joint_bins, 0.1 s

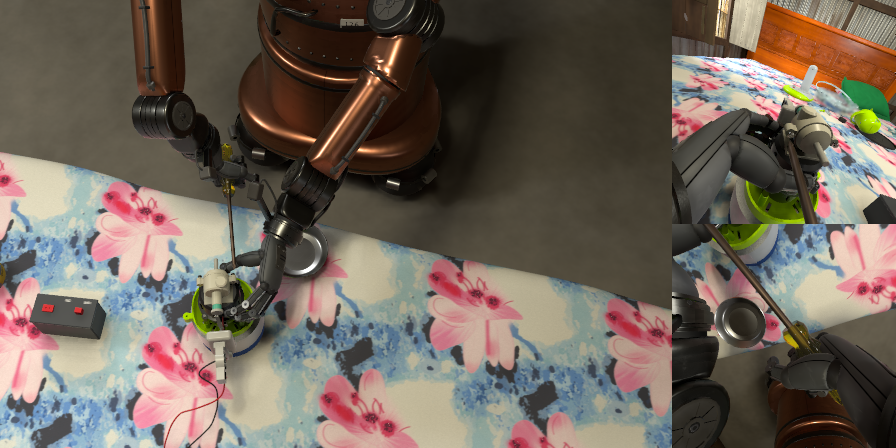R joints 0 76 0 56 7 58 66, 564 -12 150, -33 84 -43, 15 -40 -90, 0, tips 29 46 96, 17 34 55, 5 33 55, -7 29 51. L joints 10 103 35 34 -31 -20 44, 773 -6 138, 55 -76 -34, -81 -59 -1, 56, tips 12 -4 105, 17 -72 106, 4 -73 105, -10 -76 102. Torso joints 8. Camera 1172 264 1273, -44 -11 -89, -25 97 1

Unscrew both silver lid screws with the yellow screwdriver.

137 136 137 114 136 144 121 0 128 128 128 128 128 128 128 128 128 128 128 128 128 128 128 128 128 128 128 129 128 128 128 128 128 128 128 128 128 128 128 128 128
